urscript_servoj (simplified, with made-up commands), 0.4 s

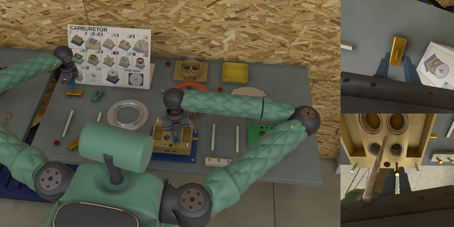R joints 97 45 -87 138 111 -95 -106, 444 -109 124, -21 -7 -97, 35 -94 -1, 9. L joints 110 69 -112 107 -85 84 -47, 718 474 58, 0 0 -100, 99 13 0, 30. Torso joints 530. Base. Camera -575 -334 1512, 63 15 -76, 21 -98 -2
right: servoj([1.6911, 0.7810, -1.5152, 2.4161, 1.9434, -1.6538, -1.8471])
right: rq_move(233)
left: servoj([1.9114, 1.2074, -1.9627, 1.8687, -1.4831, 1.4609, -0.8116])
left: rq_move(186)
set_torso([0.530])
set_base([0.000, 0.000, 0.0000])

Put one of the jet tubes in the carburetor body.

right: servoj([1.6793, 0.7801, -1.5223, 2.4184, 1.9274, -1.6487, -1.8464])
right: rq_move(255)
set_base([0.000, 0.000, -0.0002])
